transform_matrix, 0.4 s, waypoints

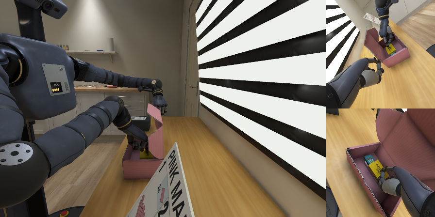R 417 -46 61, -13 -7 -99, 87 47 -15, 0, tips 33 78 94, 29 110 122, 5 40 64, -10 37 59, -22 37 55. L 500 224 130, 2 -8 -100, -18 98 -9, 0, tips 33 -78 94, 28 -110 121, 6 -40 64, -10 -38 59, -22 -37 55. Base. Camera 523 -605 376, 1 98 -22, 100 -1 2
right matrix: -0.477 0.868 -0.135 0.417 0.879 0.473 -0.066 -0.046 0.007 -0.150 -0.989 0.061; gripper: 0.000; thumb: 0.033 0.078 0.094; index: 0.029 0.110 0.122; middle: 0.005 0.040 0.064; ring: -0.010 0.037 0.059; little: -0.022 0.037 0.055
left matrix: -0.983 -0.185 0.022 0.500 -0.186 0.979 -0.085 0.224 -0.006 -0.087 -0.996 0.130; gripper: 0.000; thumb: 0.033 -0.078 0.094; index: 0.028 -0.110 0.121; middle: 0.006 -0.040 0.064; ring: -0.010 -0.038 0.059; little: -0.022 -0.037 0.055
base: 0.000 0.000 0.000

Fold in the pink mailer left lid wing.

right matrix: -0.477 0.865 -0.156 0.416 0.879 0.470 -0.083 -0.047 0.002 -0.177 -0.984 0.055; index: 0.030 0.109 0.121; middle: 0.006 0.040 0.064
left matrix: -0.981 -0.190 0.029 0.486 -0.192 0.975 -0.115 0.214 -0.007 -0.118 -0.993 0.125; index: 0.029 -0.110 0.121; middle: 0.006 -0.041 0.064
